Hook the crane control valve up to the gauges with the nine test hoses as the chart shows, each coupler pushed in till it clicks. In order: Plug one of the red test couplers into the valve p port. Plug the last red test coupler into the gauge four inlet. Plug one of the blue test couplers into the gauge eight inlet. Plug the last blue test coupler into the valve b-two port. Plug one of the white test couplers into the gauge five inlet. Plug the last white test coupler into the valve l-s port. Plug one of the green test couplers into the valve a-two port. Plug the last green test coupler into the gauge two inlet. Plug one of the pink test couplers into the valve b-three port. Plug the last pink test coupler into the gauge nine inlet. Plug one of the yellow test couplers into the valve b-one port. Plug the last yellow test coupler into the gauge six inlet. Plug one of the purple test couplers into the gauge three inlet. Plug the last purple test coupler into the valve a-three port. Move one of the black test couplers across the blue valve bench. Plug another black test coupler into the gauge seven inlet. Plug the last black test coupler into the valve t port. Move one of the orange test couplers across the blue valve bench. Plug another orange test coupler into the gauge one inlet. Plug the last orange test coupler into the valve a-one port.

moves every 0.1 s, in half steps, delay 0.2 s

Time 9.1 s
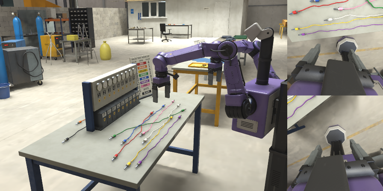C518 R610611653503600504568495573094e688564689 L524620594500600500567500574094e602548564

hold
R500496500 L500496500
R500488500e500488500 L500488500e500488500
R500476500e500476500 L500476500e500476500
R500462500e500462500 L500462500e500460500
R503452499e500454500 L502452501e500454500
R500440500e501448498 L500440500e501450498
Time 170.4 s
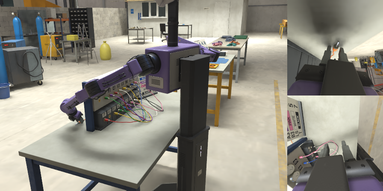C518 R555606765506600502592495461042e630582741 L384684670516576563410485540027e433599587

hold
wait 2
L495480488
L488458471
L473434439496498501500
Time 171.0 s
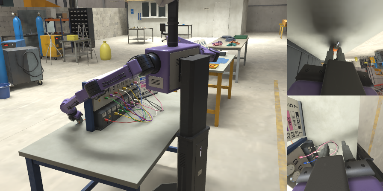C518 R555606765506600502592495461042e630582741 L384684670516576563410485540014e433599587

L462426410491496501500
L448436382484494503500
L440450365478492503500
L435462357474490502500
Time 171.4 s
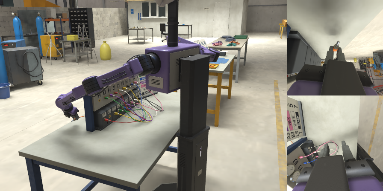C518 R555606765506600502592495461042e630582741 L379672658513578561409485539014e433593578

L433464355474490502500
L436464353473490504500
L445464350472490503500
L472466346470486503500
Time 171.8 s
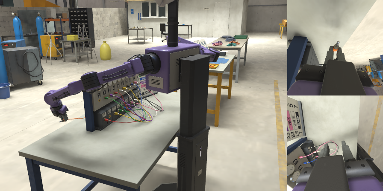C518 R555606765506600502592495461042e630582741 L367665632508586550407489536014e433585569

L506472344468480502500
L552478357470476501500
L589484373473476500500
L616488388475476498500
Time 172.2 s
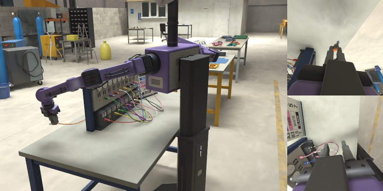C518 R555606765506600502592495461042e630582741 L363659604502594533404492528014e437578560

L627490398475474498500e602450407
L632494404476474496500e600448423
L631494406477474495500e600444438
L627496406477476493500
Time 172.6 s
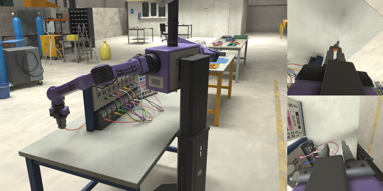C518 R555606765506600502592495461042e630582741 L384657584498598518401495513014e453570540

L619494412479476493500
L597496428483482494500
L571498449487486496500
L538500472
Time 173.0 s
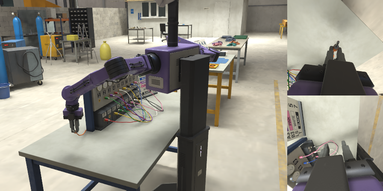C518 R555606765506600502592495461042e630582741 L406656567499600504400499498014e471561530

hold
hold
hold
hold
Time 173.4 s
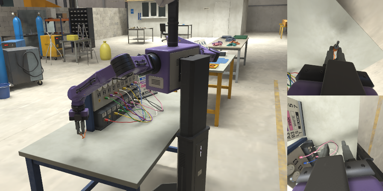C518 R555606765506600502592495461042e630582741 L413656562500600500400500494014e479557528

L501498498
B494500502
B484500506
B471500510
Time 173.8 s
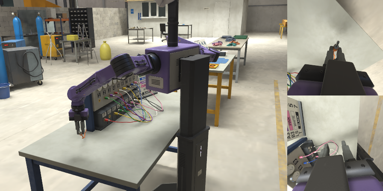C518 R555606765506600502592495461042e630582741 L413656562500600500400500494014e478557528

B460500514
B450499518
B442499522
B436499523
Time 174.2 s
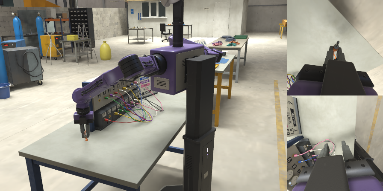C518 R560606757506600502593495463042e635582736 L425656549500600500400500491014e489557520

R500500500 L502500501 B432499524
B430498526
B431498526
B434498523
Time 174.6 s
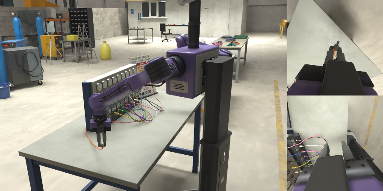C518 R571606742506600502595495469042e648582725 L447656527500600500401500485014e516557500

B438499520
B445499518
R499502504 B455499516
L497500503 B465499514
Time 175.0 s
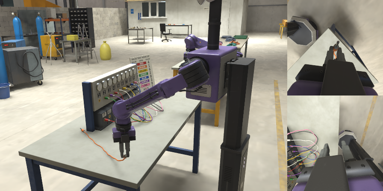C518 R586606723506600503597495476042e662582714 L480656500500600500402500478014e546557480

B476500508
B489500502
hold
hold
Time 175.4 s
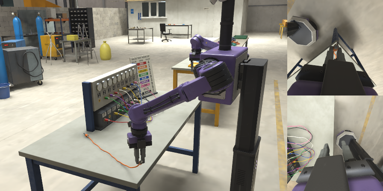C518 R593606716505600503598495479042e671582708 L494656489500600500403500474014e564557470

hold
hold
hold
hold
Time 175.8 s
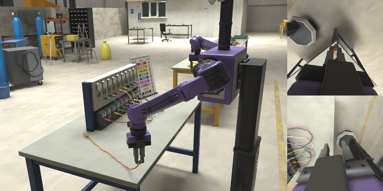C518 R592606717506600503598495479042e671582708 L493656490500600500403500475014e564557469

hold
hold
hold
hold
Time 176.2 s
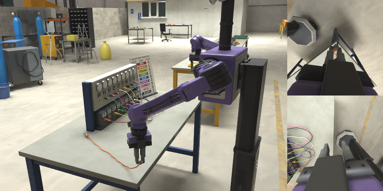C518 R593606716506600503598495479042e671582708 L494656489500600500403500475014e564557469

L503478499500498500500
L503454499500494500500
L505420497500490500500
L508394496500488500500
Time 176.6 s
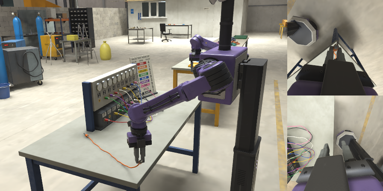C518 R593606716506600503598495479042e671582708 L494654489500600500403500474014e565557469

L510372495500484500500e549464510
L510364495501484498500e542462512
L510366495501484498500e537460514
L508378496501486498500
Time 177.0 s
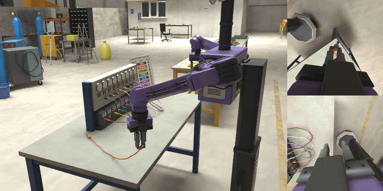C518 R593606716506600503598495479042e671582708 L495634488499600500406499466014e573552470

L507404498501488498500
L504432501501490498500
L503466522500488500500
L502492547498484499500
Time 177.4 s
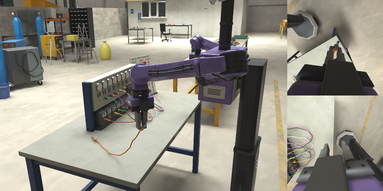C518 R593606716506600503598495479042e671582708 L497614487500600500409500458014e579546472

L502510585497474497500
L502518616495464496500e444510492
L505520640495458496500e422516494
L507522649495456496500
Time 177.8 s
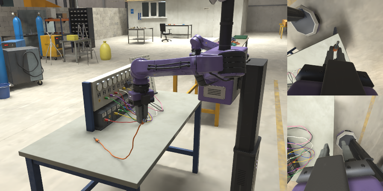C518 R593606716506600503598495479042e671582708 L498612497501600499415500447014e578546472

L508522652496454494500
L506522651496454494500
L508524650497454495500
L510526650497454495500
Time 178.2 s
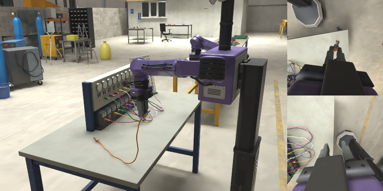C518 R593606716506600503598495479042e671582708 L500616524505600495433500426014e561551471

L516530652499454496500
L522532652501456498500
L529534650501456503500e385582591
L537536646501458504500e400576602
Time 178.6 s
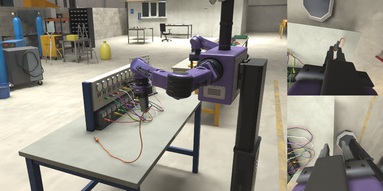C518 R593606716506600503598495479042e671582708 L503621551510599495457500410014e534566478

L544538642502460507500
L552542639504460508500
L556548634505462512500
L557550630502462513500
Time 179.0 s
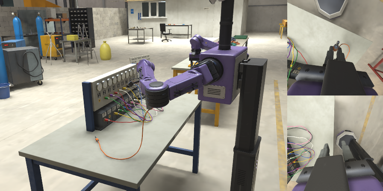C518 R593606716506600503598495479042e671582708 L510627578508600497482499402014e515581496

L560554628501464515500
L560558628501466515500
L558564626501468515500e496558644
L557570623500470515500e510556644
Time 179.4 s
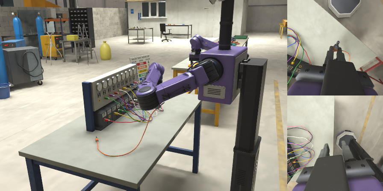C518 R593606716506600503598495479042e671582708 L520635599501600499503499400014e505592520

L554576618499472516500e526552641
L551582615498472518500
L548588612498474518500
L547590608496476518500
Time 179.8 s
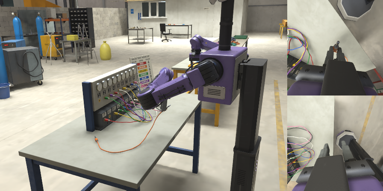C518 R593606716506600503598495479042e671582708 L532649625491600496525499403014e506602547

L543590602497478516500
L537586594498480514500
L530580575499482510500
L521572557498486506500
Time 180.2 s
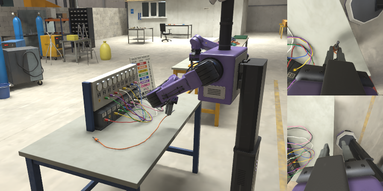C518 R593606717506600503598495479042e671582708 L541665645482598491540499408014e517608570

L515562538499490502500
L510552526500492500523
L504534514
L498518506502498501500
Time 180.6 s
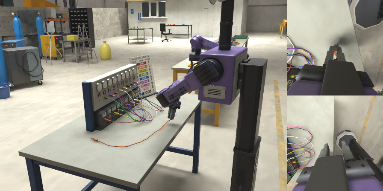C518 R593606717506600503598495479042e671582708 L545678656479597488548499412014e530613583

hold
hold
L499502497
hold
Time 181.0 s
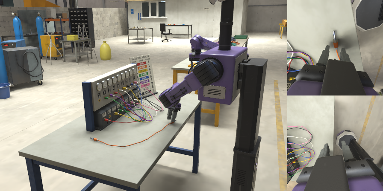C518 R593606717506600503598495479042e671582708 L546681657479597488550500413037e534614585

hold
hold
hold
hold
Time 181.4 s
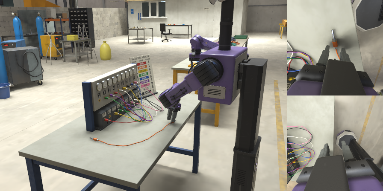C518 R593606717506600503598495479042e671582708 L546681657479597488550500413037e534615584

hold
hold
hold
hold
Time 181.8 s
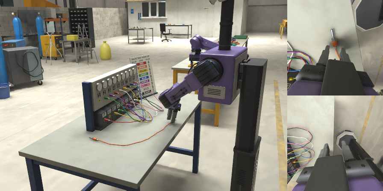C518 R593606716506600503598495479042e671582708 L546681657479597488550500413037e534615584

hold
hold
hold
hold
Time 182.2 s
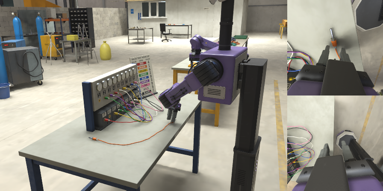C518 R593606716506600503598495479042e671582708 L546681657479597488550500413037e534615584

hold
hold
hold
hold
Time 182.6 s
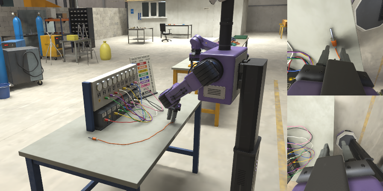C518 R593606716506600503598495479042e671582708 L546681657479597488550500413037e534615584

hold
hold
hold
hold
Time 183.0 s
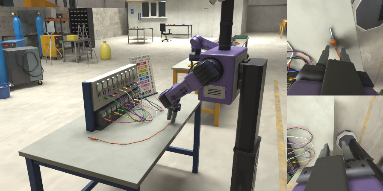C518 R593606716506600503598495479042e671582708 L546681657479597488550500413037e534615584

hold
hold
hold
hold
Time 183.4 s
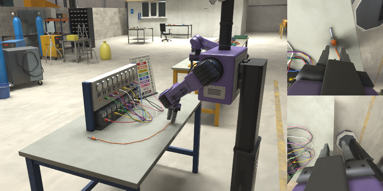C518 R593606716506600503598495479042e671582708 L546681657479597488550500413037e534615584

hold
hold
hold
hold
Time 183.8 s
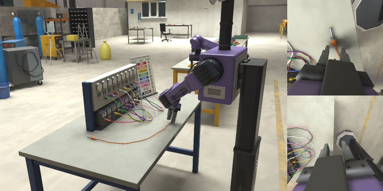C518 R593606716506600503598495479042e671582708 L546681657479597488550500413037e534615584

hold
hold
hold
hold
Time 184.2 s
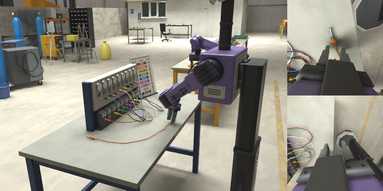C518 R593606716506600503598495479042e671582708 L546681657479597488550500413037e534615584

hold
hold
hold
hold
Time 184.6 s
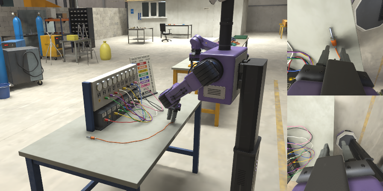C518 R593606716506600503598495479042e671582708 L546681657479597488550500413037e534615584

hold
hold
hold
hold
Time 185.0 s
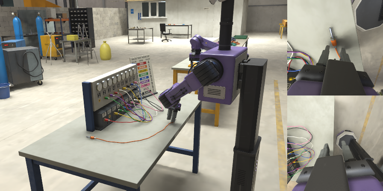C518 R593606716506600503598495479042e671582708 L546681657479597488550500413037e534615584

hold
hold
hold
hold
